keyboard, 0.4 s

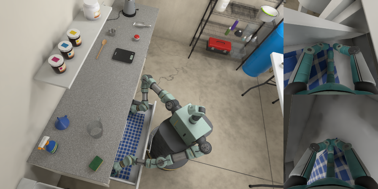R 10 1716 790, -79 62 7, 61 79 -5, 0, tips 0 -5 149, 5 3 148, -5 3 149. L -124 1709 178, -78 49 -38, -51 -86 -7, 14, tips 0 15 146, 13 -7 147, -12 -8 146. Camera 2348, 9 86 50, 99 -10 0

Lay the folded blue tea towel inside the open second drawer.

R> d10 w6 z51 L> d10 r1 w7 i1 q1 l1 z3 middle -1 0 -1
